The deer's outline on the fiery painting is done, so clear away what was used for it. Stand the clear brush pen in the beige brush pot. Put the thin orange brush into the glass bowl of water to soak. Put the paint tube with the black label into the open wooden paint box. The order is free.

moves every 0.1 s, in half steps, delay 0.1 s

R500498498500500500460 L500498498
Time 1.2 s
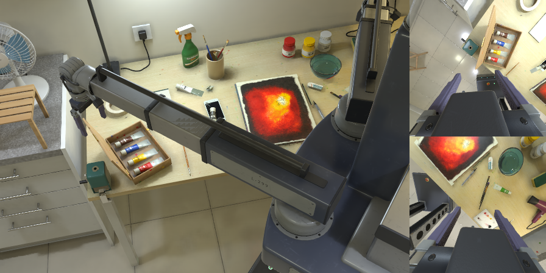C551 R628777575500600500557500582080e621714551 L392777492500600500557500582080e413714478

R490498501496506500460 L505498489
R473498503490518499460 L513498471500498500500
R453496507484532496500 L526498451500496500500
R439494507479542494500 L536498434500494500500
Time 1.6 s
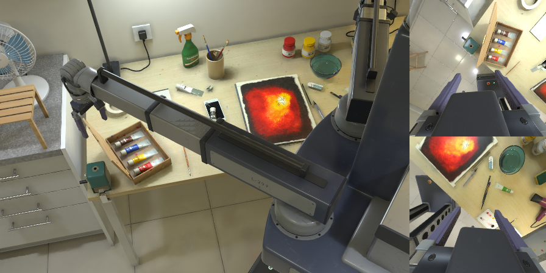C551 R625777575500600496563503578077e619714553 L394777489500600500556500583080e414714476

R426490510475550489460 L543498420500492500500
R420488511474556485462 L544498412500492500500
R424484512474554481500 L544498414500492500500
R430484510478548479500 L541498422500492500500
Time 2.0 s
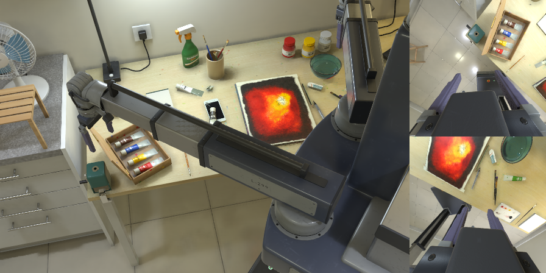C551 R611775578505598479586507551041e607714564 L402777474500600500552500585080e422714463

R447484508484538482500 L533498437
R459488503488528485500 L523498454500496500500
R476492501493516491500 L513498471
R488496501
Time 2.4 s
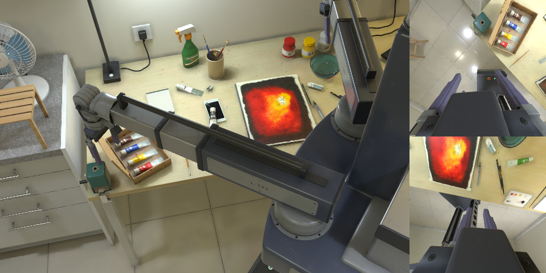C551 R601773579510594467596500529026e595714574 L408777463499600500549500587080e430714451

R498498500500502500500
R500498498
hold
hold
hold
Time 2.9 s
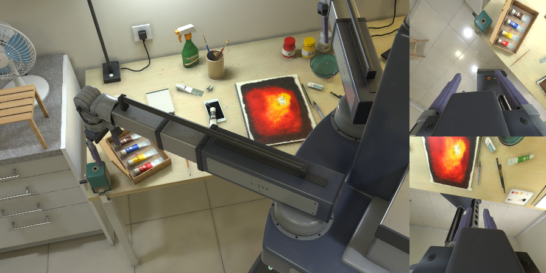C551 R600773579510594466596500527026e594714575 L409777462500600500549500587080e431714450

hold
L500498498
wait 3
R500502498 L498504498
R500508498e500512502 L498510498e498512502
R500518498e500520502 L500518500e498520502
R498526500e500528502 L500526500e498528502
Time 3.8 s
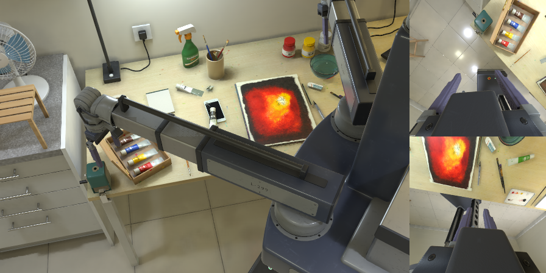C551 R600774579510594466596500527026e594715575 L408778462500600500549500587080e431715450

R498534500e500536502 L500534500e498536502
R500540500e500542502 L500542498e498542500
R500548498e500546498 L500550498e498546500
R500554498e500548496 L500556498e498548500
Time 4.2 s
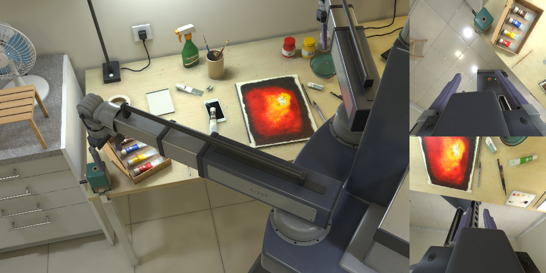C551 R600781579510594466596500527026e594721575 L409785462500600500549500587080e431721450

R500560498e501550494 L498560500e498550502
R500558498498500500500e500550496 L498560500e498550502
R500558498e500550498 L500560498e498550502
R498558500e500550500 L500562498e500550500
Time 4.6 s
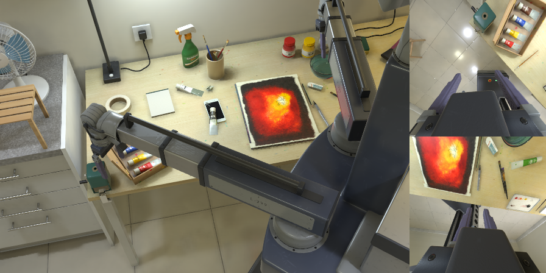C551 R600792579509594467596500527026e594731574 L408795462500600500549500587080e430731450

R498556500e500548500 L500560498e498548500
R500556500e500550500 L500560500e498550502
R500560498e500550498 L500562500e498550502
R500560498e500548496 L500562500e498548502
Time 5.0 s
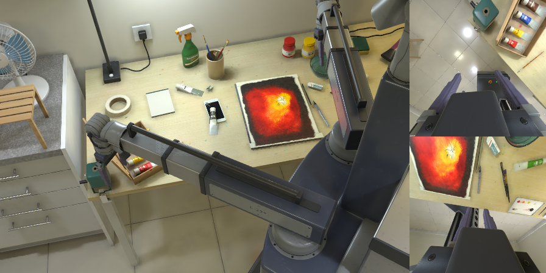C551 R600802579509594467596500528026e594741575 L409805462500600500549500587080e431741450

R500560498e500550498 L500562498e498550500
R500556500e500548502 L500560498e498548500
R500556500e500548502 L500560498e498548500
R498558500e500550500 L498560500e498550502
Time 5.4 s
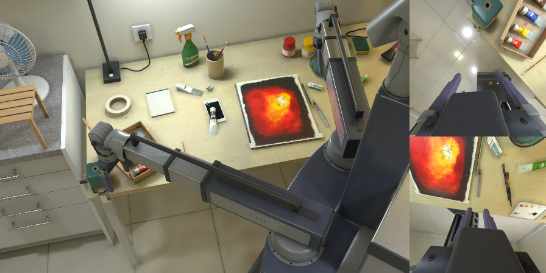C551 R600812579509594467596500527026e594751574 L409815462500600500549500587080e431751450

R498558498e500550498 L498562500e498550502
R500558498e500548498 L500562500e498548502
R500558498e500550498 L500562498e500550500
R500558500e500550498 L500562498e500550500
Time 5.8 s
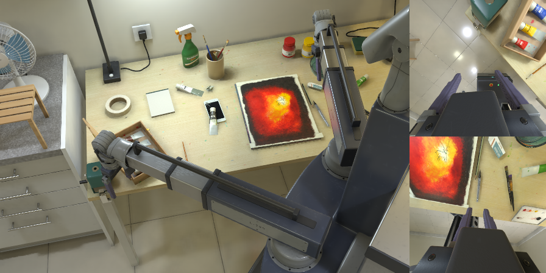C551 R600822579509594468596500528026e594761574 L409825462500600500549500587080e431761450

R500558500e500548500 L500562498e498548500
R500556500e500548500 L500560500e498548500
R500558498e500550498 L500562500e498550502
R500558498e500550498 L500560500e498550502
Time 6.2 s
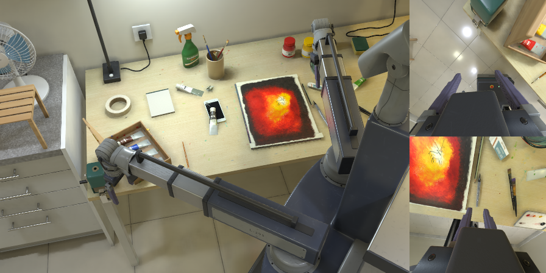C551 R600832579509594467596500528026e594771574 L409835462500600500549500587080e431771450

R500558498e500548498 L500560498e498548500
R500556500e500548500 L500560498e498548500
R498558500e500548498 L500562498e498548500
R498558500e500548498 L500562500e498548502
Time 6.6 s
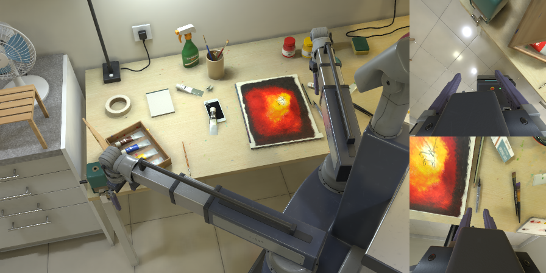C551 R600842579509594467596500528026e594781574 L409845462500600500549500587080e431781450

R500556498e500548498 L498560500e498548502
R500556498e500550498 L498560500e498550502
R500554498e500548500 L500558498e498548500
R500550500e500550504 L500552498e500550500
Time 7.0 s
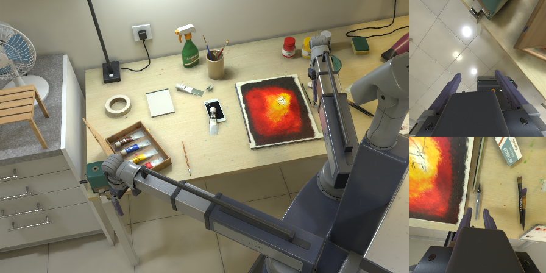C551 R600852579509594467596500528026e594791574 L408855462500600500549500587080e431791450

R500542500e499546506 L500544500e498546500
R500532500e498534504 L500534500e498534502
R500518498e498522502 L500520500e498522502
R500508498e500510500 L500510498e498510500
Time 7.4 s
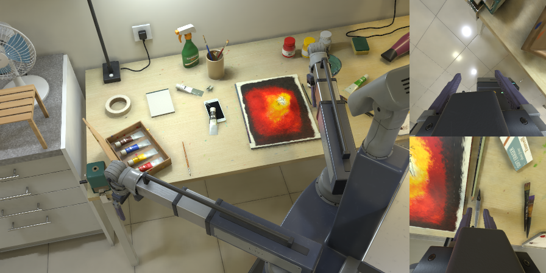C551 R600859579510594466596500528026e594800575 L409863462500600500549500587080e431800450

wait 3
R500498500
R500500500 L500500500
R500502500 L500502500
R500504500 L500504500
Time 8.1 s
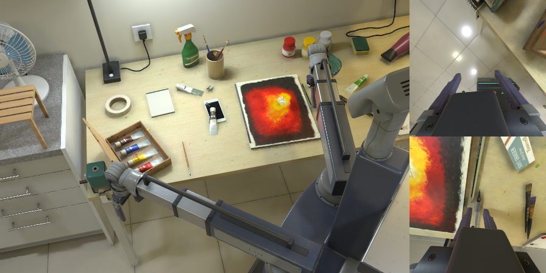C551 R600860579510594466596500528026e594802575 L409864462500600500549500587080e431802450

R500506500 L500506500
R498508498 L500508500
R498508498 L500508498
R500508498 L498508498
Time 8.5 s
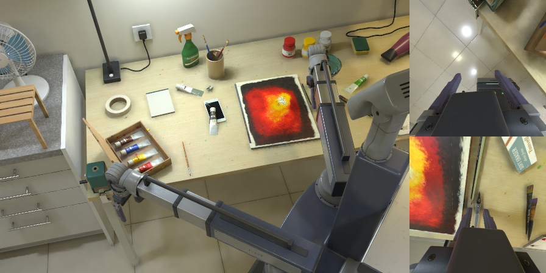C551 R600862579510594466596500528026e594803575 L409866462500600500549500587080e431803450

R500506500 L498506498
R500504500 L500506500
R500502500 L500504500
hold
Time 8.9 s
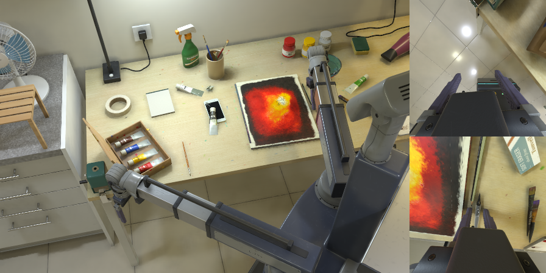C551 R600863579510594466596500527026e594805575 L409867462500600500549500587080e431805450

R500500498
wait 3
R500498500500500500484
hold
hold
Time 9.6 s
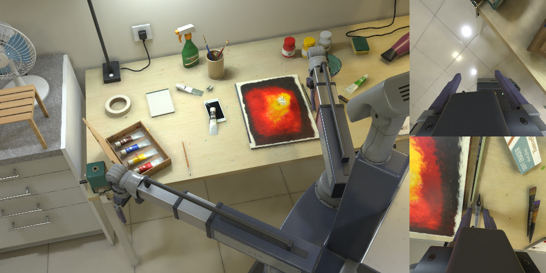C551 R600864579510594466596500528026e594805575 L408868462500600500549500587080e431805450

hold
hold
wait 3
R500494500 L500496498
R500484500e500486500 L500486498e498486500
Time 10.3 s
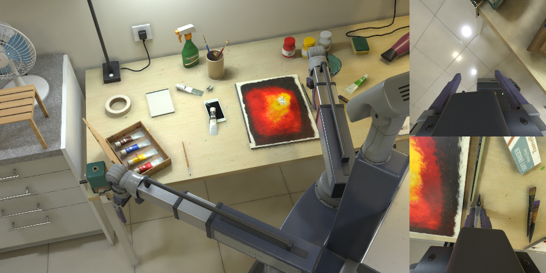C551 R600864579510594466596500527012e594805575 L408868462500600500549500587080e431805450

R500470498e498472500 L500470500e498472500
R498454498e498460500 L500456500e498460502
R498442498e498452504 L500444500e498452502
R500436500e497450510 L500436498e498450500
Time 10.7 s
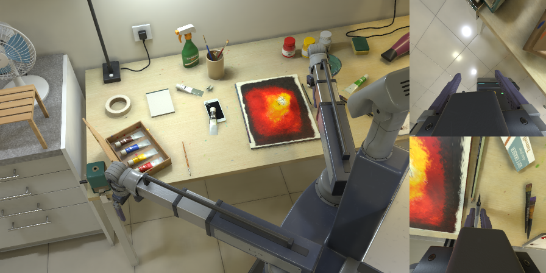C551 R600859579510594466596500528012e594800575 L409863462500600500549500587080e431800450

R500436500e499450508 L500436498e498450500
R500436500e499452506 L500436498e498452500
R500436498e500450502 L500434500e498450502
R500436498e500450502 L500434500e498450502
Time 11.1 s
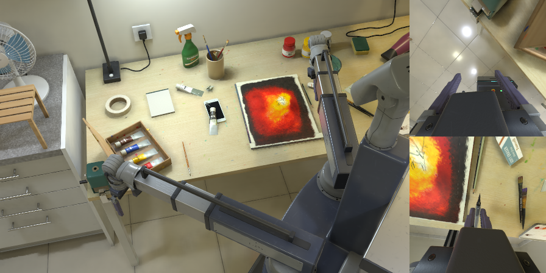C551 R600849579510593464596500528012e593790576 L409853462500600500549500587080e431790450

R500438498e500452500 L500436500e498452502
R500438500e500452500 L500436500e498452502
R500440500e500450500 L500436498e498450502
R500442500e500450498 L498440498e498450500
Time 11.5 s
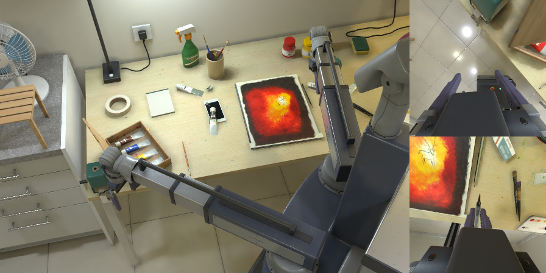C551 R600839579510593464596500528012e593780576 L409843462499600500549500587080e431780450

R500452498e501452492 L498448498e498452500
R500466498e501466492 L500464500e498466502
hold
L500498500
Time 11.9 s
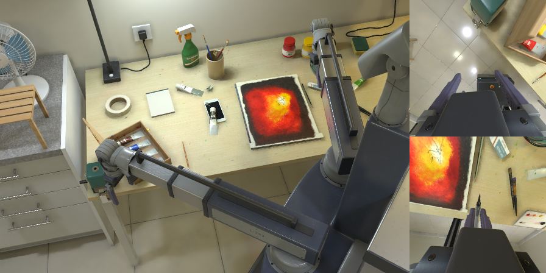C551 R600830579510594466596500527012e594771575 L409834462500600500549500587080e431771450

hold
hold
hold
R484496516503502492500
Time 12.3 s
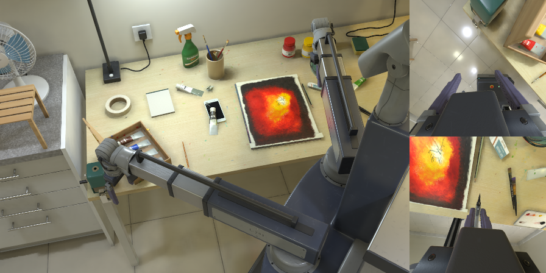C551 R600830579510594466596500527012e594771575 L409834462500600500549500587080e431771450

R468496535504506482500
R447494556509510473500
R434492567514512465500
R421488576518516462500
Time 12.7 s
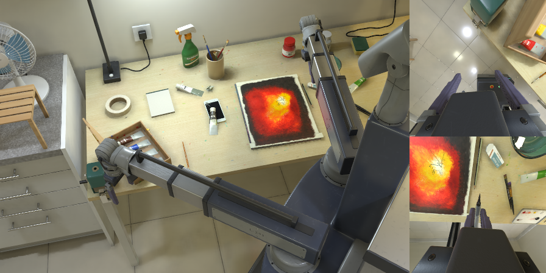C551 R593829587520593469596487523012e585771580 L409834462499600500549500587080e431771450

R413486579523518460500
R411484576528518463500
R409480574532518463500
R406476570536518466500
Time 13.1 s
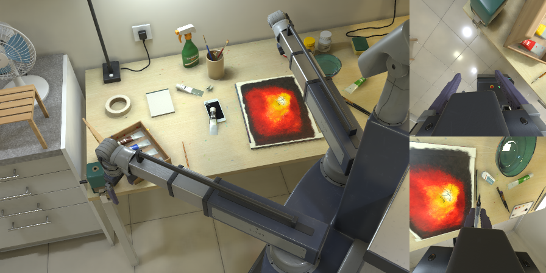C551 R576827602541589480591459507012e560771589 L409834462499600500549500587080e431771450

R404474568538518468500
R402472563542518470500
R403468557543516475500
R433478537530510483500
